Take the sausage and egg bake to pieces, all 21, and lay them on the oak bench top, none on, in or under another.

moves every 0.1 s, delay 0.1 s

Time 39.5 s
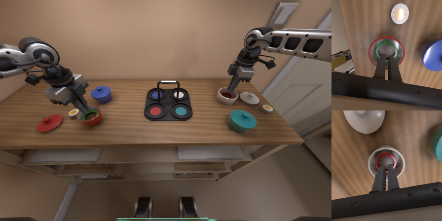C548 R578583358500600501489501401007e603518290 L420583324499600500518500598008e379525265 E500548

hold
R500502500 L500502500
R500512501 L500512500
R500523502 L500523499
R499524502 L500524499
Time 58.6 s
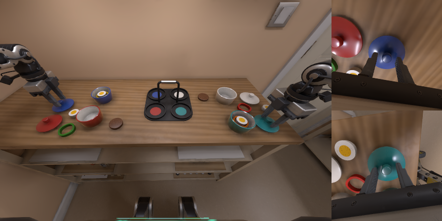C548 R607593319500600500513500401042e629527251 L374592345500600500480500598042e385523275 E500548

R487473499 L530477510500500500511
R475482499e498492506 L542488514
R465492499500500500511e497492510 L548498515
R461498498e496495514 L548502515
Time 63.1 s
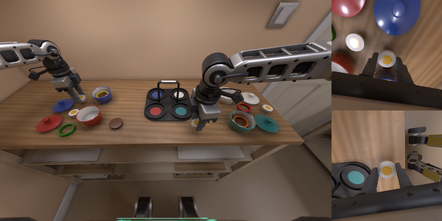C548 R530587311500600500513500401040e598518294 L397590350500600500480500598040e389521280 E500548

R502514501 L501509500
R502507500 L500505500
R502503501500500500514 L500502500500500500514
R501501501500500500513 L500502500500500500513
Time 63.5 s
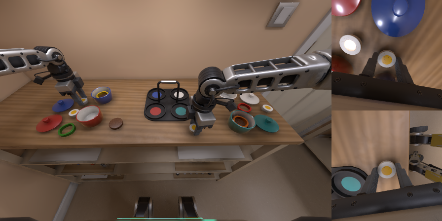C548 R529595311500600500513500401040e597522295 L397595350500600500480500598040e389523281 E500548

hold
hold
hold
hold
R501487500 L500492500
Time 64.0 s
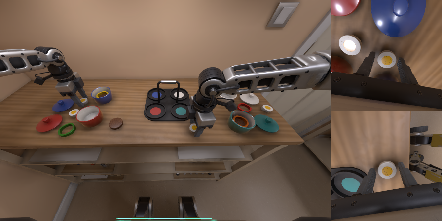C548 R530596311500600500513500401053e598522295 L397596350499600500480500598053e389523281 E500548

R505475501 L501484500
R518469503e517484485 L503478500
R533471506500500500460e527487476 L507476502500500500460
R544482508500500500460e532495470 L516479505500500500460
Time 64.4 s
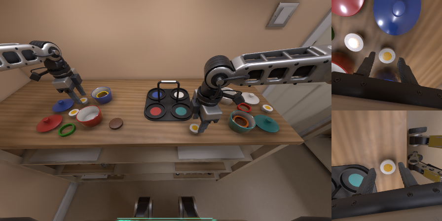C548 R532588312500600501513501401053e602518292 L397591350500600500480500598053e389521280 E500548

R551494509500500500463e532503467 L524484509500500500460e511490511
R554500509e530507466 L529492512e516492516
R554502508e526508466 L532498513
R551503507 L529501511
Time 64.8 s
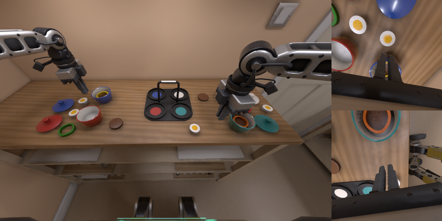C548 R555582316499600501513501401007e616518277 L407583354500600500480500598008e393517284 E500548

R548503505 L525501509
R538503504 L519502507
R526502503 L513501506
R512501501
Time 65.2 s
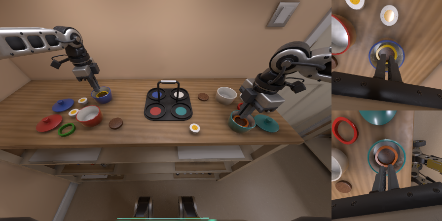C548 R575583318499600501513501401007e624522265 L418583358499600500480500598008e399517289 E500548

R504500500 L501500501
hold
hold
R499512501 L500512500
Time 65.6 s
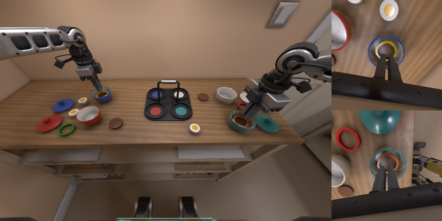C548 R578583319500600501513501401007e625522263 L420583359500600500480500598008e400517290 E500548

R498524501 L500523500
R498524500 L500524500
R498517499500500500500 L500516500
R499510498 L500509500
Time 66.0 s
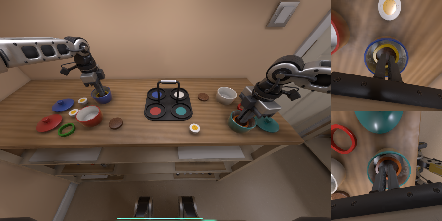C548 R578592319500600501513501401007e624524264 L420592359500600500480500598008e401520291 E500548

R500504499500500500520 L500504500500500500519
hold
R500500500
hold
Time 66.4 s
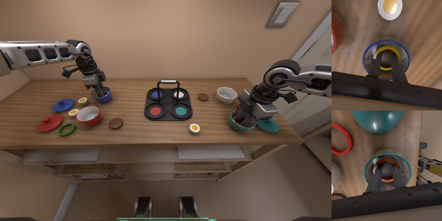C548 R578593318500600500513500401024e624525265 L420593359500600500480500598023e401521291 E500548

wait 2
R500488500 L500487500
R498476501e499490500 L502475499
R488474508 L512471492
R476479517 L523476483
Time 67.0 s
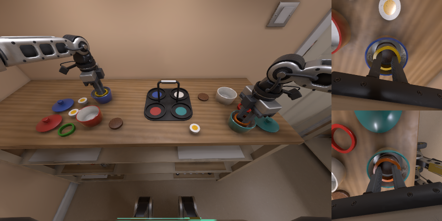C548 R577588319500600501513501401023e624523264 L420588359500600500480500598023e400519291 E500548

R467489525 L532488476
R462498529 L538501471e496490494
R461508529 L539510471
R464516526 L536517475
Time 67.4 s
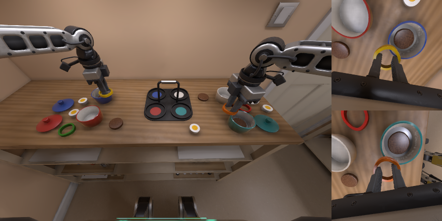C548 R564583328500600500513500401023e615519278 L433582349499600501480499598023e398514287 E500548

R476526518 L524527483
R489532509 L512533491
R497526503 L504527495
R499516501 L501516498
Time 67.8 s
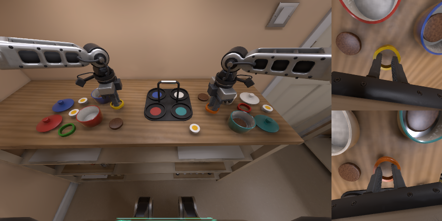C548 R553593336500600500513500401023e605523289 L444593341499600500480500598023e399516289 E500548

R499508500 L499508500
R500504500
hold
hold
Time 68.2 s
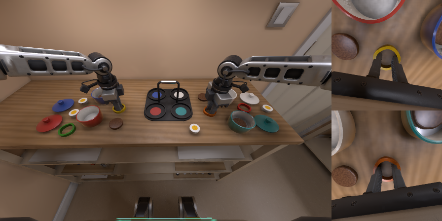C548 R552598337500600501513501401023e605525290 L444598341500600500480500598023e400519290 E500548

R501501500500500500490 L500500500500500500490
R501501500500500500490 L500500500500500500490
R500501500500500500490 L500500501500500500491
hold
L500500500
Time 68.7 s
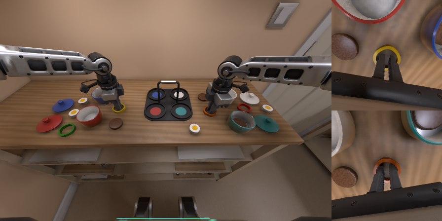C548 R553598337500600500513500401013e605525290 L444598341500600500480500598010e399519290 E500548

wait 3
R500500500500500500503
hold
hold
R500500500500500500496
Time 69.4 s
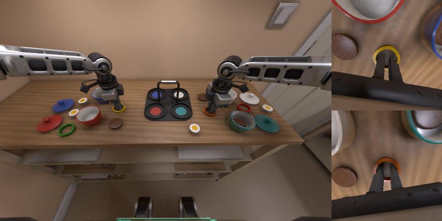C548 R552598337500600501513501401015e605525290 L444598341500600500480500598010e399519290 E500548

R500493500 L500493500
R499481500 L501480501
R502471498500500502500e505486494 L497469503500500498500
R508465494499500505500 L490465506501500494500
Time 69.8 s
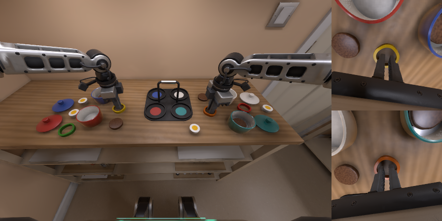C548 R552594337500600500513500401011e605523290 L445594341500600500480500598010e399517289 E500548

R513471489498500513540 L485473511502500486540
R517485483497500525540 L483487516504500475540e475512478
R522495479496500532540 L480497520506500468540
R526498477495500534540 L477499523507500467540
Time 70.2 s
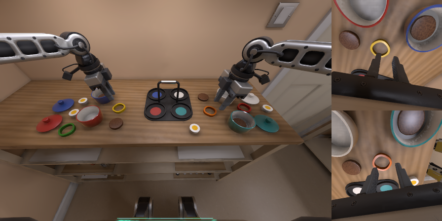C548 R558583332479598498513501401051e616522278 L439583346522598504480501598042e391517282 E500548

R529499477495500534540 L474501523506500467540
R530500478496500533515 L472501522506500468526
R526499481497500529500 L474499519506500472500
R518499486498500522500 L481498515505500479500
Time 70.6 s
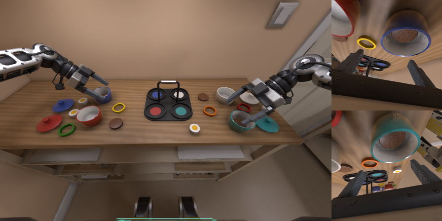C548 R570582322434574492513500401106e627530258 L427582355566574512480501598106e386530277 E500548

R510499492498500513500 L489499510503500487500
R504499496499499505500
L500500501501499499500
R499500500500500500500
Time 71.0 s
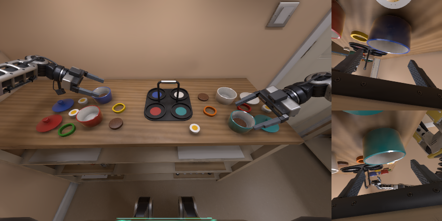C548 R575582318419557490513501401106e628532254 L422582360580557515481500598106e390537281 E500548

L499500500
hold
hold
R500508500 L500507500
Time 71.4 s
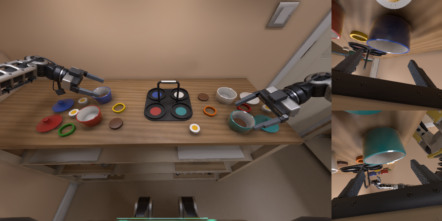C548 R575582318419557490513501401106e628532254 L422582360580557517480500598106e390537281 E500548

R500516500 L500515499
R500520500 L500520499
R500520500 L499519500
R500516499 L500515500
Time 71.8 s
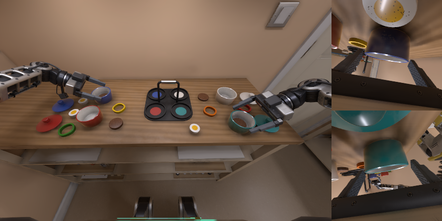C548 R575588318419557490513501401106e628534255 L422588360580557517480500598106e390539281 E500548

R500511500 L501511499
R500506500 L500506499
R500503500 L499503500
hold
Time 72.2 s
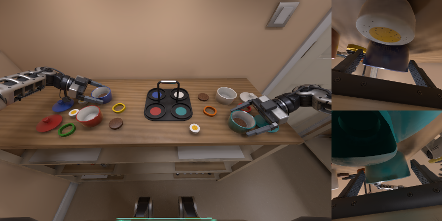C548 R575593318419557490513501401106e627535256 L422592359580557517480500598106e392542282 E500548

hold
R500500500500500500460 L500500500500500500460
R500500500500500500460 L500500500500500500460
R500500500500500500460 L500500500500500500460
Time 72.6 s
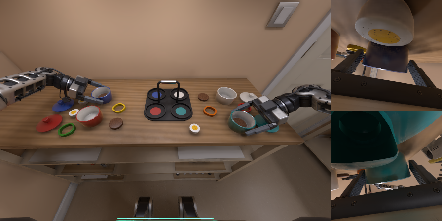C548 R575593318419557490513501401099e627535256 L422592360580557517480500598105e392542282 E500548

R500500500500500500490 L500500500500500500490
R500500500500500500490 L500500500500500500490
R500500500500500500490 L500500500500500500490
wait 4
R499494500500500494500 L501494500498500506500
R498488500501500486500 L502488500497500514500
R495486499503500478500 L505485500496501522500e496468501
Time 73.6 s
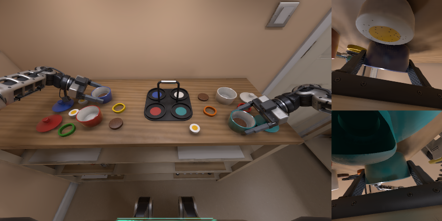C548 R575592317421560490513500401091e627534256 L422592359578560516480500598091e391540282 E500548

R493488498504500472500 L508487500494501528500
R493491499504499468500 L508491501494500532500
R493494500504500467500 L507494501494500533500
R493495501504500467500 L506496501494500532500
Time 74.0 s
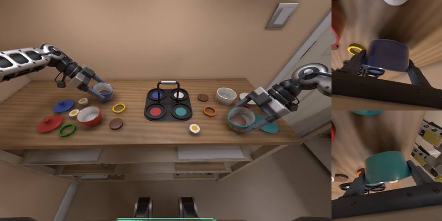C548 R573588317446584493513500401091e628530255 L424588360553584510481500598091e392527284 E500548

R494497501504500467500e486485532 L505498500494500532500
R495500500504500467500 L506500500494500533500e537479523
R496501499505501468500 L506501500494500533500
R496503498504501469500 L506502500494500532500
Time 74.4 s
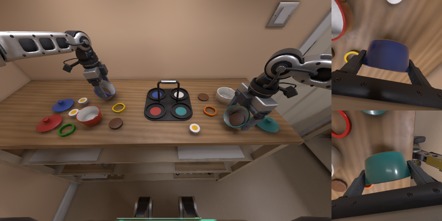C548 R570586317501600500514500401091e622524268 L427586360500600500481500598091e404516293 E500548

R495505499503500470500 L506504500494500530500e546506522
R494504500503500474500 L506504500495500525500e541512518
R493502499503500478500 L507502500496500521500
R493500498503500481500e462489529 L507499500497500519500
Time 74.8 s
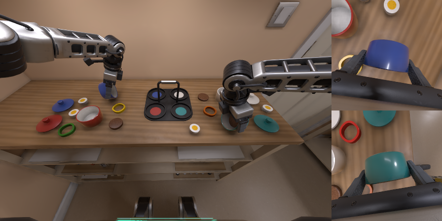C548 R567588317544590506513500401091e608521286 L430588360456590491480500598091e424517302 E500548

R494498498502500482500e459482526 L507499501497500519500
R494497499502500483500e460485522 L505499502496500517500
R495497500502500486500e466487516 L504498502497500514500
R497497500501500492500e481492508 L503498500499500508500
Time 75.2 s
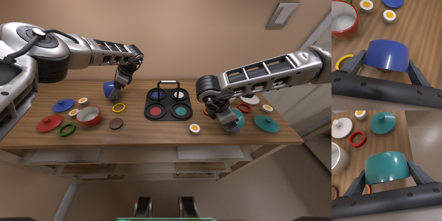C548 R565588316567573510513501401091e591516298 L432588360433573487480500598091e440523306 E500548

R499498499
R500500499
hold
hold
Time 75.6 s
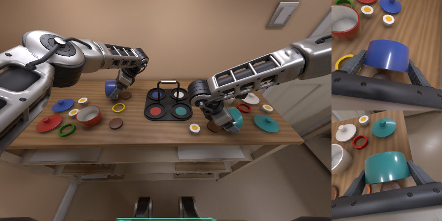C548 R564587316572568510513501401091e586514300 L433587361428568486480499598091e444525307 E500548

hold
R508494501499500507500 L492494499501500493500
R514488502498500515500 L484490497502500486500
R512491502497500522500 L486491496504500478500
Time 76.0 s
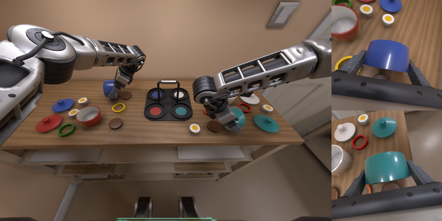C548 R565586316569571510514500401091e590513298 L432586360431571486481500598091e441523306 E500548

R508497501496500527500 L492496497505500472500
R506500501496500530500 L494498499506500470500
R505500500497500531500 L495499499506500469500
R504499500497500531500 L496500498506499469500
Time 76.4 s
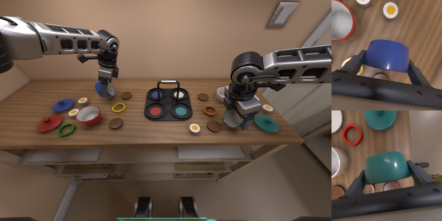C548 R570584317530595504514500401090e611513282 L427584359469595494481500598091e418515300 E500548

R504500500496500531500 L496500499506499469500
R504502500496500531500 L496501499506500469500
R504502500496500532500 L496502499506500468500
R504504500496500532500 L495504499506500468500
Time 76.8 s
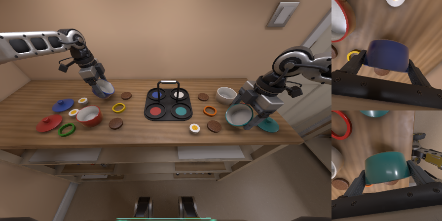C548 R571585317483598498513500401090e624521264 L425584359517599504480500598091e399519289 E500548

R504507500496500531500 L494505499506500469500
R504508501496500531500 L495507499505500469500
R505509501496500530500e501509496 L495508500506500470500
R505509501497500527500e499507503 L495509500506500474500
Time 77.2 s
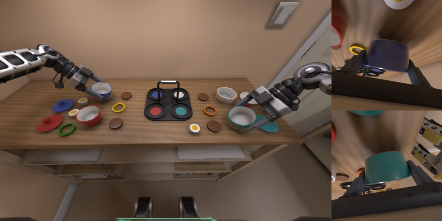C548 R573587317444582493513500401090e628528255 L423586358556582511480500598091e389530281 E500548

R503508500498500522500e497508507 L496509500505500479500
R501509500499500514500e498505507 L499509500502500486500
R500510500500500507500e498503505 L501509501501500493500
R500506500e499502503 L501507501
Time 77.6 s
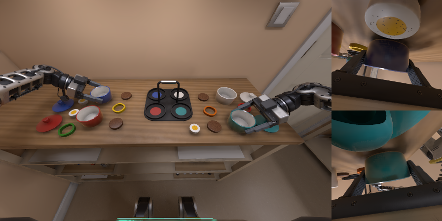C548 R575592318420559490512500401090e627531257 L422591358579559516480500598091e390541280 E500548

R500503499499500500516e499502502 L500504500500500499515
L500502499
R500502500500500500500
hold
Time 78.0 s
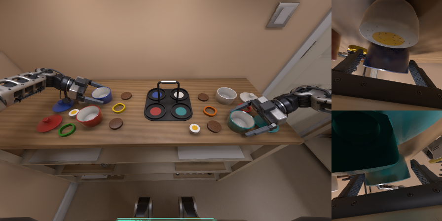C548 R575594318419557490512500401106e627532258 L422593359580557517480500598106e391542281 E500548

hold
hold
R500487500 L500487500
R501473500 L500472500500500501500
R503462500500500497500 L498462495499500504500
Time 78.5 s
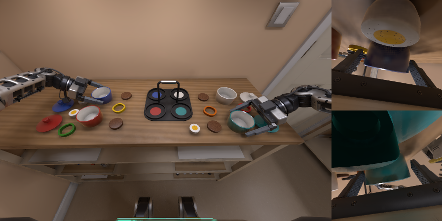C548 R575591318419557490512501401106e627531257 L422591358580557516480500598106e390541280 E500548

R505457501501499491500 L496458489498500508500
R508459502502499480500e503494495 L492459480496501519500e483464480
R511462502503500471500e500485496 L489462472494501529500e486460478
R516464502504501467500 L486462468494500533500
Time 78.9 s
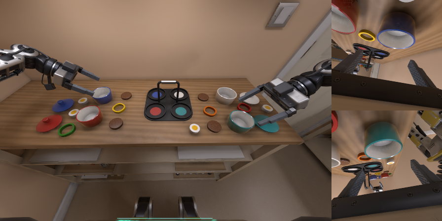C548 R577574318429570491513500401106e629528253 L420573354570570514480500598106e384529274 E500548

R517465502505500467500 L484463468494500532500
R513472501503500474500 L487471475495500526500
R508479502502500482500 L492479484496500519500
R504489501501500490500 L496489492497500510500
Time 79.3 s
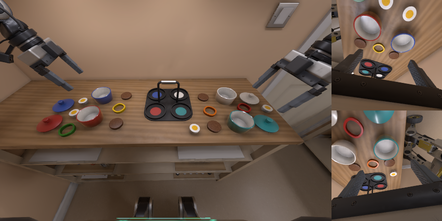C548 R584559319468595497513501401106e628521255 L414558341532594508480499598106e381517267 E500548

hold
hold
hold
hold
hold
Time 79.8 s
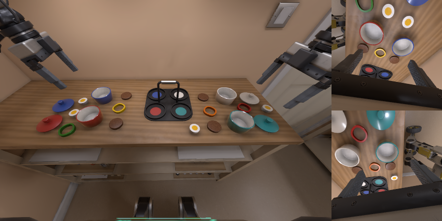C548 R584556319476597498513501401106e627519256 L413555339524597505480500598106e381515267 E500548

L501500500
hold
hold
hold
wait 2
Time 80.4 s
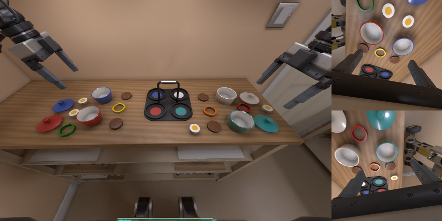C548 R584557319476597498513501401106e627519256 L413555339524597505480500598106e381515267 E500548

hold
hold
hold
hold
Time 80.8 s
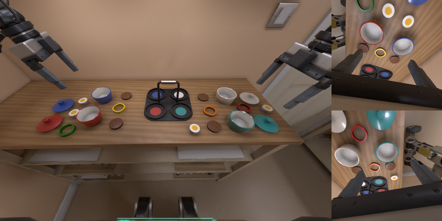C548 R584557319476597498513501401106e627519256 L413555339524597505480500598106e381515267 E500548

done
